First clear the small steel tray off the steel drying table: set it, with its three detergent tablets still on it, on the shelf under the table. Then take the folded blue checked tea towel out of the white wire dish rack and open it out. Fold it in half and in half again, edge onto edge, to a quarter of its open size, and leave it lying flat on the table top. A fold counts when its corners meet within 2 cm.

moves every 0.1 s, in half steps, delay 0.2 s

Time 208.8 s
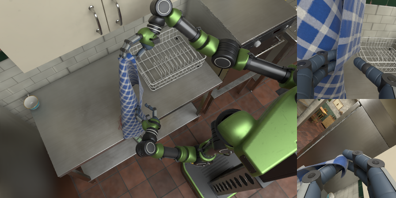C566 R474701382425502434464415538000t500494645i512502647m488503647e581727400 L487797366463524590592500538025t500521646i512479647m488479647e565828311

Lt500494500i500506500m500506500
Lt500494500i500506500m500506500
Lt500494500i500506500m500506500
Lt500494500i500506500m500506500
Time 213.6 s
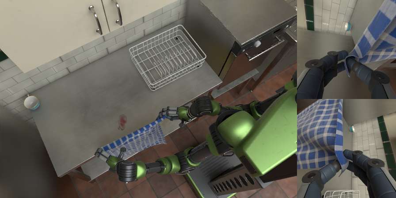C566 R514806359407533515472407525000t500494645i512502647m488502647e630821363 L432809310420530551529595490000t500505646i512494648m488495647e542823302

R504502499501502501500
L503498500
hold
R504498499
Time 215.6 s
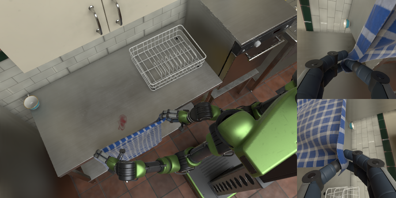C566 R514809359407531519474406523000t500494645i512502647m488502647e634822362 L431810309419531549527595484000t500505646i512494648m488495647e542823302

hold
hold
hold
hold
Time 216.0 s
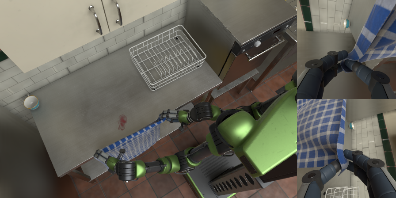C566 R514809359407531519474406523000t500494645i512502647m488502647e634822362 L431810309419531549527595484000t500505646i512494648m488495647e542823302

hold
hold
hold
hold
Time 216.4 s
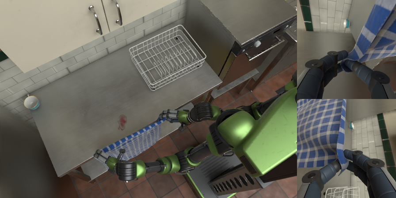C566 R514809359407531519474406523000t500494645i512502647m488502647e634822362 L431810309419531549527595484000t500505646i512494648m488495647e542823302

hold
hold
hold
hold
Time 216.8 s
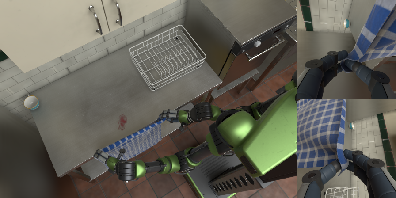C566 R514809359407531519474406523000t500494645i512502647m488502647e634822362 L431810309419531549527595484000t500505646i512494648m488495647e542823302

hold
hold
hold
hold
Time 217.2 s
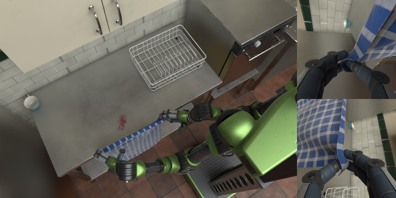C566 R514809359407531519474406523000t500494645i512502647m488502647e634822362 L431810309419531549527595484000t500505646i512494648m488495647e542823302

hold
hold
hold
hold
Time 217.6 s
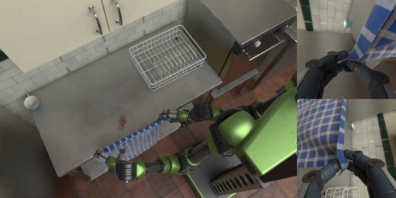C566 R514809359407531519474406523000t500494645i512502647m488502647e634822362 L431810309419531549527595484000t500505646i512494648m488495647e542823302

R488492525499504496500 L487492524499502499500
R472486552497508491500 L471484553496504496500
R452476583496514490500 L452476583493506496500
R441474597496514490500 L442472601493506496500
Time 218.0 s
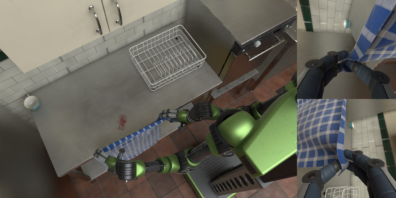C566 R513809360407532520473407523000t500494645i512502647m488502647e633822362 L430809311419532550527595483000t500505646i512494648m488495647e541823303

R436470607496516490500 L438470608493506496500
R436468610496514490500 L438468611494506497500
R438464608494514491500 L441464611493506498500
R439458607494514491500 L441458608493504498500
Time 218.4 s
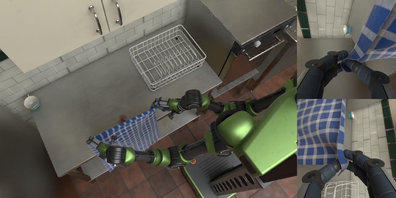C566 R503805377412538526469409528000t500494645i512502647m488502647e621816366 L420806327422536551529593478000t500505645i512494648m488495647e531819307

R441452602496512493500 L442452607494504500500
R442446601496512496500 L444446603494502500500
R444442597497510497500 L445442598496502501500
R448438593497510497500 L449436594496502501500
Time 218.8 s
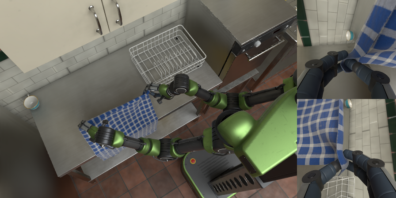C566 R492799395416544532467412533000t500494645i512502647m488502647e607806374 L409799346424539552530592474000t500505645i512494648m488495647e519811314

R452432588499508499500 L452430588
R455426583499508499500 L455426586497502503500
R457422581500508503500 L457422581
R457420581501508504500 L457420581499500504500
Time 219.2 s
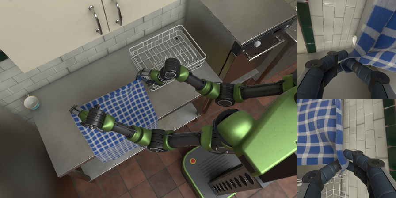C566 R482789411418546536467413537000t500494645i512502647m488502647e596793381 L399789362424540551529591472000t500505645i512494648m488495647e508801323

R457422579503508506500 L457420579499500504500
R458424577503506506500 L458422577499500504500
R464434566501506501500 L465432567497500503500
R474446553 L472446552496498499500
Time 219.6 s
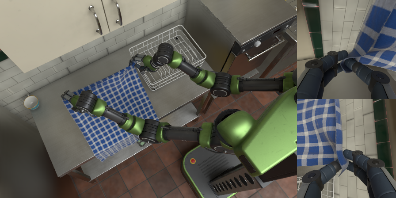C566 R474776425419544540471412538000t500494645i512502647m488502647e588779389 L391776376424539551527592470000t500505645i512494648m488495647e499788332

R487464530 L487466532
L496480513
R504494501500500500500
hold
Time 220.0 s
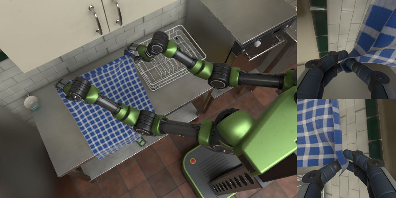C566 R469768434420544541472412538000t500494645i512502647m488502647e584765394 L386768385423541550528591469000t500505645i512494648m488495647e494776338

hold
hold
hold
hold
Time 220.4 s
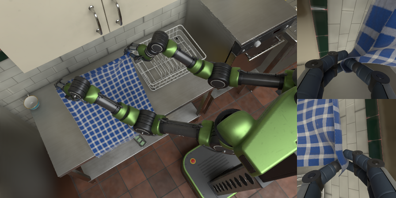C566 R469767434420544541471412538000t500494645i512502647m488502647e583764394 L386768385423541550528591469000t500505645i512494648m488495647e493775338

hold
hold
hold
hold
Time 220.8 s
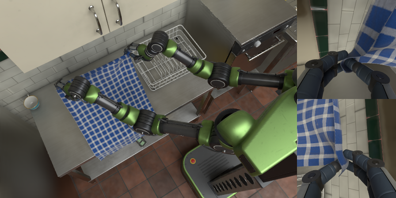C566 R469767434420544541472412538000t500494645i512502647m488502647e583764394 L386768385423541550528591469000t500505645i512494648m488495647e493775339

hold
hold
hold
hold
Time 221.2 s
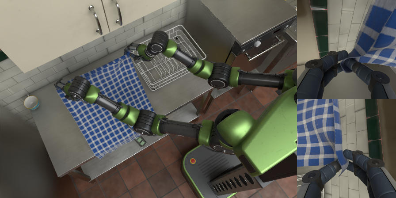C566 R469767434420544541472412538000t500494645i512502647m488502647e583765394 L386768385423541550528591469000t500505645i512494648m488495647e493775338

hold
hold
hold
hold
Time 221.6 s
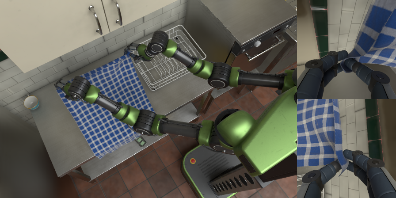C566 R469768434420544541471412538000t500494645i512502647m488502647e583765394 L386768385423541550528591469000t500505645i512494648m488495647e493775338

hold
hold
hold
hold
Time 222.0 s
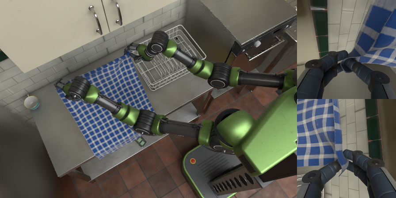C566 R469768434420544541472412538000t500494645i512502647m488502647e583765394 L386768385423541550528591469000t500505645i512494648m488495647e493775338

hold
hold
hold
hold
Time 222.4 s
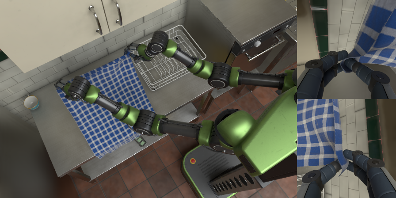C566 R469767434420544541472412538000t500494645i512502647m488502647e583765394 L386768385423541550528591469000t500505645i512494648m488495647e493775338

hold
hold
hold
hold
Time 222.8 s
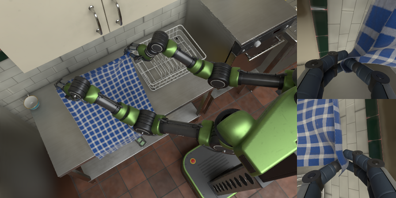C566 R469767434420544541472412538000t500494645i512502647m488502647e583765394 L386768385423541550528591469000t500505645i512494648m488495647e493775338

hold
hold
hold
hold
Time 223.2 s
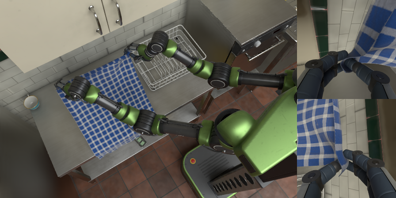C566 R469767434420544541472412538000t500494645i512502647m488502647e583765394 L386768385423541550528591469000t500505645i512494648m488495647e493775338

hold
hold
hold
hold
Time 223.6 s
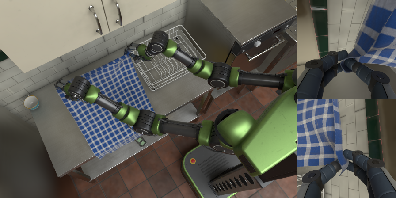C566 R469767434420544541472412538000t500494645i512502647m488502647e583765394 L386768385423541550528591469000t500505645i512494648m488495647e493775338

hold
hold
hold
hold
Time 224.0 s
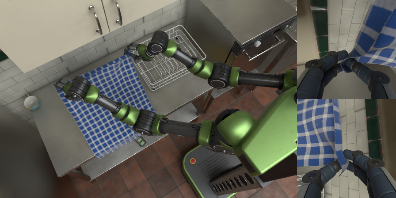C566 R469767434420544541472412538000t500494645i512502647m488502647e583765394 L386768385423541550528591469000t500505645i512494648m488495647e493775338

R509528489500502500500 L510528490
R514560480501504501500 L514560480499502499500
R522596465501506499500 L522596468497502497500
R527610457500506497500 L526608458494502494500
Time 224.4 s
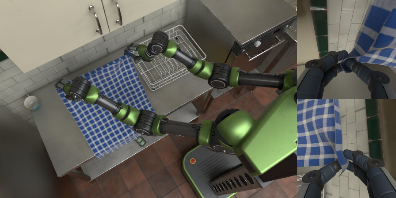C566 R469770434420544542472412538000t500494645i512502647m488502647e584765394 L387770384423541550528591469000t500505645i512494648m488495647e494776338

R533612445499506493500 L533612445494500491500
R540610438499504493500 L539608437494500491500
R546604430499504493500 L546602430494500491500
R549600424499502493500 L549598424496500493500
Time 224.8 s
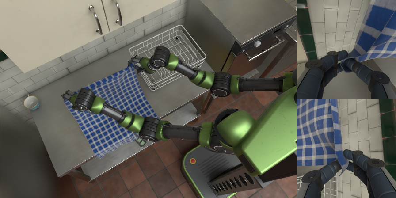C566 R473788426423546544471413539000t500494645i512502647m488502647e588779389 L390788377425545549531589466000t500505645i512494648m488495647e499787334

R551594420497502491500 L551594420496500493500
R551592417497502491500 L551592417496498493500
R552590416 L551592417
R552592416 L552590416
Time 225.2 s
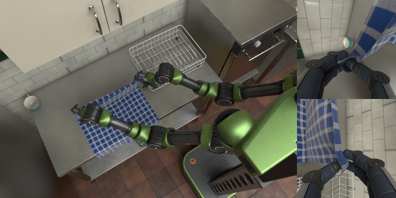C566 R481805414426550545468415541000t500494645i512502647m488502647e595792381 L398806364428549548535586464000t500505645i512494648m488495647e507800327

R552592416499500499500 L553590417499500499500
R553590417 L553590417
R553590417 L552590416499500499500
R552592416 L552592416
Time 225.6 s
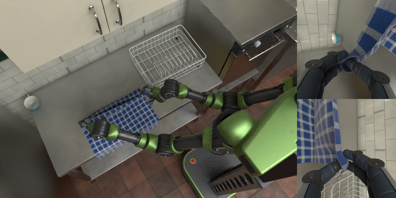C566 R489821399427551545466416541000t500494645i512502647m488502647e605803374 L407821350428551547537585463000t500505645i512494648m488495647e518810320

R551592417 L551592417499500499500
R551590417501502499500 L551590417
R549588421503502500500 L549586421501500501500
R546584427506502503500 L546582427504502504500
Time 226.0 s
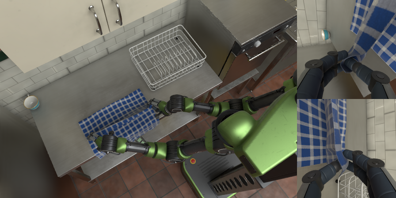C566 R497837385427552545466416542000t500494645i512502647m488502647e615812368 L415837336429552547537585462000t500505645i512494648m488495647e530818313

R540578435507502507500 L540578435507502507500
R536574445507502510500 L536572445508502509500
R530572454510500510500 L530572454510502510500
R527574459511500511500 L527574459511500511500
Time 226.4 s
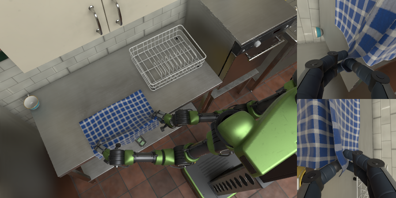C566 R505851373427549548468414539000t500494645i512502647m488502647e624818363 L422852324428549549535587464000t500505645i512494648m488495647e540823309

R522578465514498511500 L523578466513500513500
R519582471515498513500 L519580471514498514500
R513584482517496514500 L513582482514498514500
R509584492518494513500 L507584490514496514500
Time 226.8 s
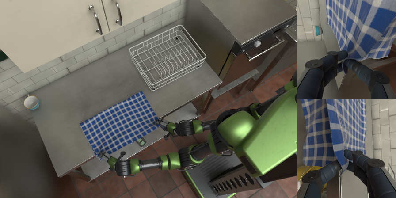C566 R508864367424541551474409533000t500494645i512502647m488502647e631821360 L426864318425541553529591470000t500505645i512494648m488495647e547825307

R506578500518492513500 L504578499514494517500
R503568503515490513500 L503568503514492517500
R503546500510492510500 L503544503
R503522500
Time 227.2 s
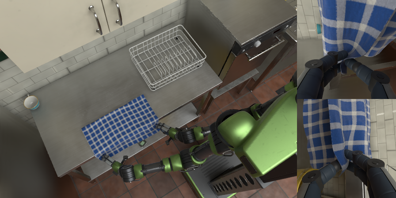C566 R509878366420529552480405523000t500494645i512502647m488502647e632821359 L427878316421529554521596479000t500505645i512494648m488495647e550826306

hold
hold
hold
hold
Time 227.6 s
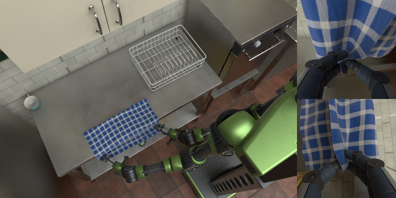C566 R509882366417524551483403519000t500494645i512502647m488502647e631821358 L427882316419524553518597482000t500505645i512494648m488495647e550826306

hold
R501498501 L500498500
hold
R501498501501500501500
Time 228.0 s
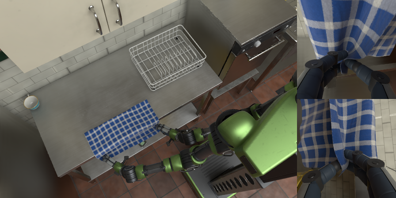C566 R509882366417525551483403519000t500494645i512502647m488502647e631821358 L427882316419525553518597482000t500505645i512494648m488495647e550826306

hold
L503496500
hold
hold
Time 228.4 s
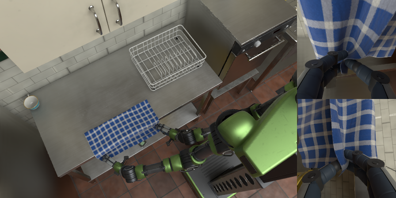C566 R509882366417524551483403519000t500494645i512502647m488502647e631821359 L426883316419525553518597482000t500505645i512494648m488495647e550826306

hold
hold
hold
hold
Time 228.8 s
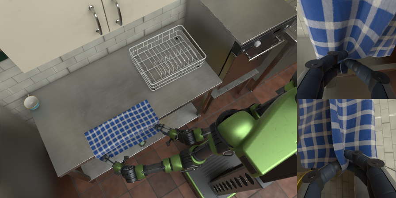C566 R509882366417524551483403519000t500494645i512502647m488502647e631821359 L426882316419525553518597482000t500505645i512494648m488495647e550826306

hold
hold
R503464497494504494500 L503464497496504496500
R503430494490506490500 L504430496492506489500
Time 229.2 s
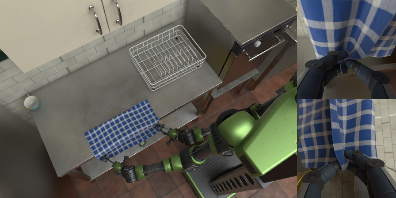C566 R509882366417524551483403519000t500494645i512502647m488502647e631821359 L426882316419525553518597482000t500505645i512494648m488495647e550826306

R503392494485508487500 L503392497489508486500
R503378500485506487500 L501376501487506484500
R494370514483504488500 L493370515487506487500
R486372528485502490500 L484370527486504489500
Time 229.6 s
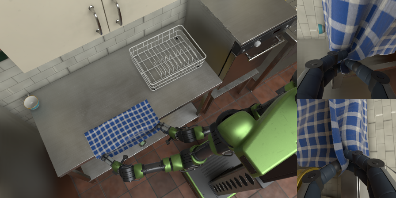C566 R509871365420532552479406525000t500494645i512502647m488502647e633821359 L427871316422532554523595477000t500505645i512494648m488495647e550826306

R477374539485502490500 L478372538487502490500
R474376545486500491500 L474374545489500491500
R472378552489498491500 L471378551490500493500
R471382556492496494500 L468382556492498494500
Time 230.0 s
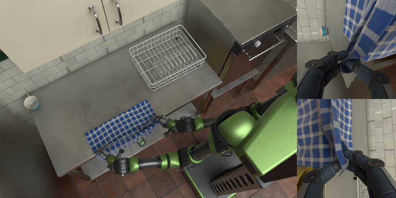C566 R507850370424542549473410534000t500494645i512502647m488502647e631821361 L424850321426542553529591469000t500505645i512494648m488495647e546825307

R467386563493496496500 L467386563493498496500
R462394567493496496500 L464392569494498494500
R458396574496496496500 L459396573496498496500
R458400577497496494500 L458398577496498496500
